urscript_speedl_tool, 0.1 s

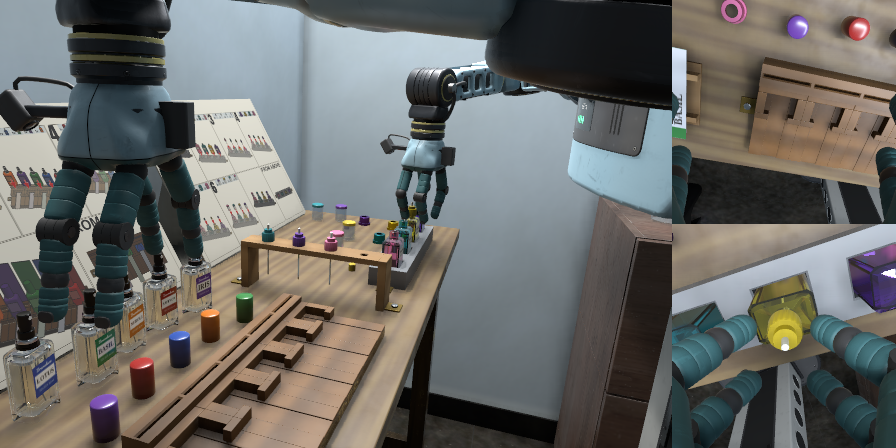R 164 216 884, 0 100 0, 59 0 81, 29, tips 19 -22 131, 19 22 131, -19 22 131, -19 -22 131. L -146 137 350, 0 100 0, 13 0 99, 112, tips 19 66 131, 19 -66 131, -19 -66 131, -19 66 131. Base. Camera 301, 1 27 96, 100 -4 0

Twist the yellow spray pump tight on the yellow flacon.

speedl(in_tool([0.003, 0.035, 0.005, -0.01, 0.02, -2.02]), a=5) # right
rq_move(191) # right
set_thumb([0.000, 0.000, 0.000]) # right
set_index([0.000, 0.000, 0.000]) # right
set_middle([0.000, 0.000, 0.000]) # right
set_ring([0.000, 0.000, 0.000]) # right
speedl(in_tool([0.000, 0.000, 0.000, 0.00, 0.00, 0.00]), a=5) # left
rq_move(0) # left
set_thumb([0.000, 0.000, 0.000]) # left
set_index([0.000, 0.000, 0.000]) # left
set_middle([0.000, 0.000, 0.000]) # left
set_ring([0.000, 0.000, 0.000]) # left
set_base([0.000, 0.000, 0.00])
